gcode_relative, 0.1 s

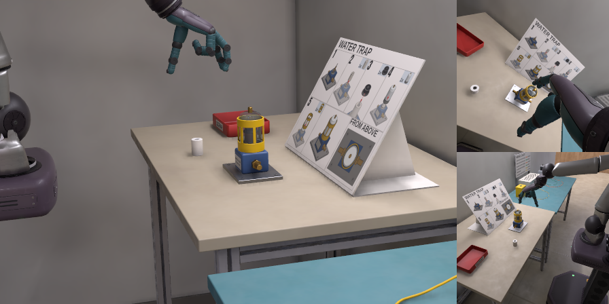R 478 44 241, 0 0 -100, 100 0 0, 96, tips 15 -12 123, 24 105 124, 6 106 125, -10 40 67, -21 39 62. Base. Camera 137 -1566 494, 23 94 -26, 97 -25 -3

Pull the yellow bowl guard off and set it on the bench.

G91 G1 X5.1 Y-1.3 Z-1.9 A0.0 B0.0 C-1.5 S96.0
M100 (little) -0.4 0.1 -0.9
